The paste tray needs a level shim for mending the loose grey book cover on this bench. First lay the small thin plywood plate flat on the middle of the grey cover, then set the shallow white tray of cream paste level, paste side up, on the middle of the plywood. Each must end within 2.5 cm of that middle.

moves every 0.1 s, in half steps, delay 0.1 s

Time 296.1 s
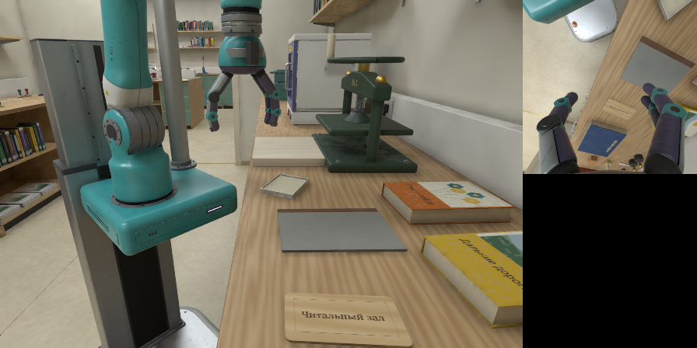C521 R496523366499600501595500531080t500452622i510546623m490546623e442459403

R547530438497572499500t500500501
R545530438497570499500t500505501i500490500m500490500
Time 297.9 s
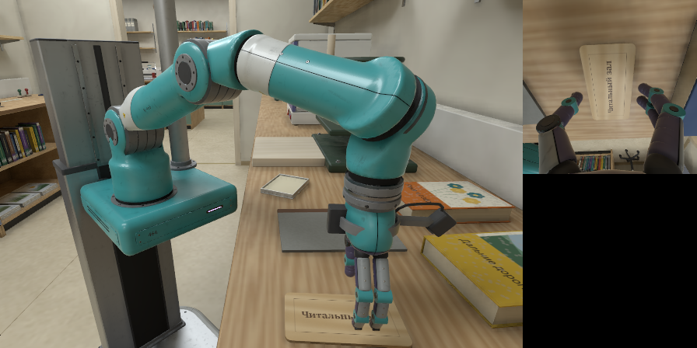C521 R530567321500600500494500400072t500456622i510543623m490543623e481502365

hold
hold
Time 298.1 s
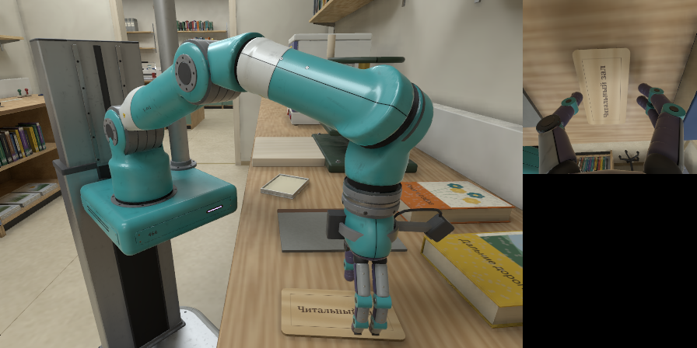C521 R530567321500600500494500400072t500456622i510543623m490543623e481502365

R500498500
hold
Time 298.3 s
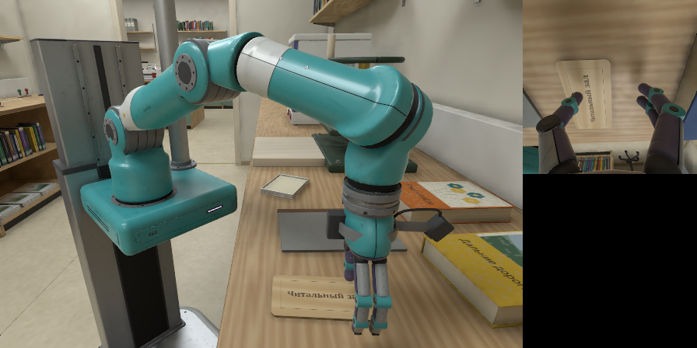C521 R530567321500600500494500400072t500456622i510543623m490543623e481502365

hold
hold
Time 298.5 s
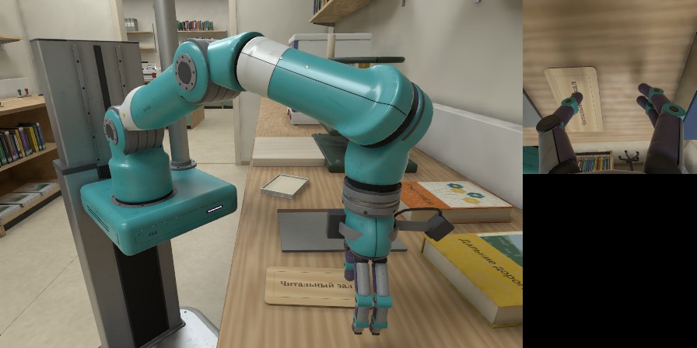C521 R530567321500600500494500400072t500456622i510543623m490543623e481502365

R495500513
R488498532
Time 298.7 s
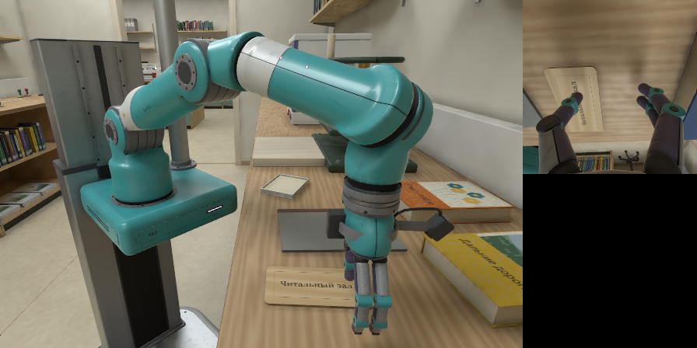C521 R530567322500600500494500400072t500456622i510543623m490543623e481500366

R481496550
R479496560
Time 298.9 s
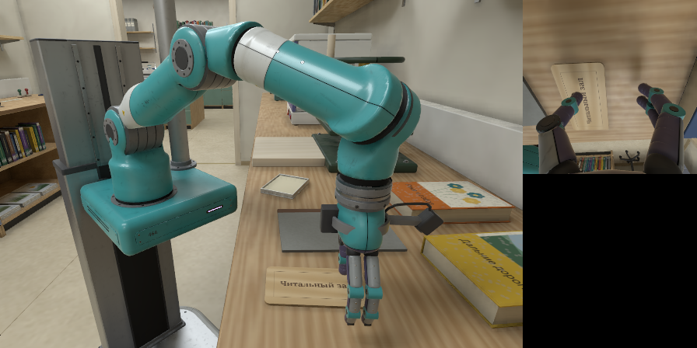C521 R527567327500600500494500400072t500456622i510543623m490543623e479494369

R482496552
R486498537
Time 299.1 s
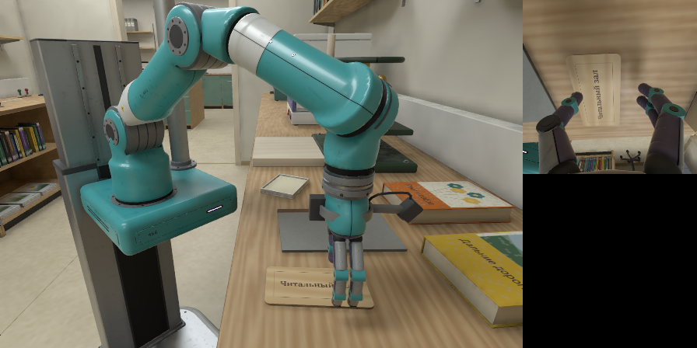C521 R525567334501600500494500400072t500456622i510543623m490543623e477488373

R493500518
R497500508
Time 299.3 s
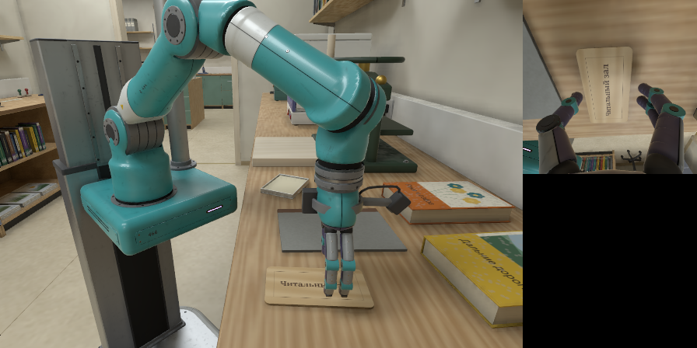C521 R524567335500600500494500400072t500456622i510543623m490543623e476486374

hold
hold
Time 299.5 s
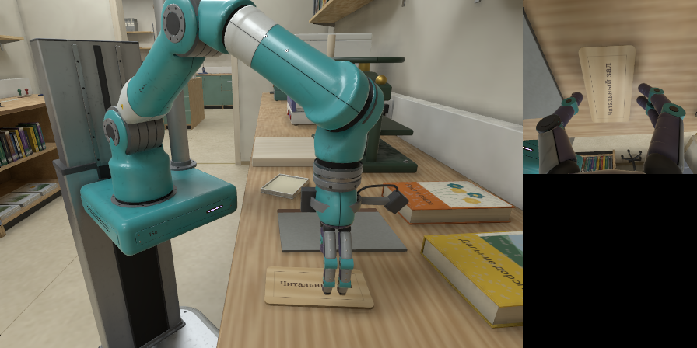C521 R524566336500600500494500400072t500456622i510543623m490543623e476486374

hold
R500516500
R499530503
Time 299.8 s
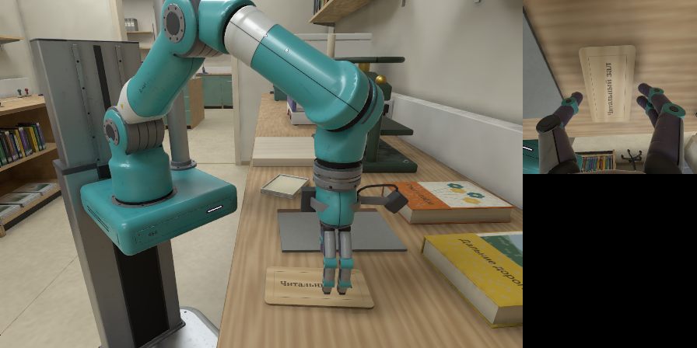C521 R524567336500600500494500400072t500456622i510543623m490543623e477486374

R499532503
R501530502
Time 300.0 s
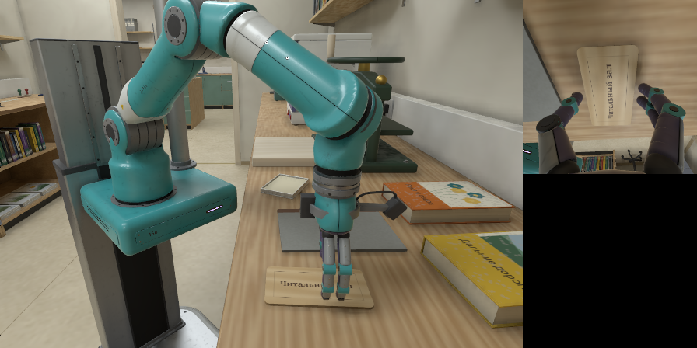C521 R524571336500600500494500400072t500456622i510543623m490543623e477487374

R501526502
R500518500
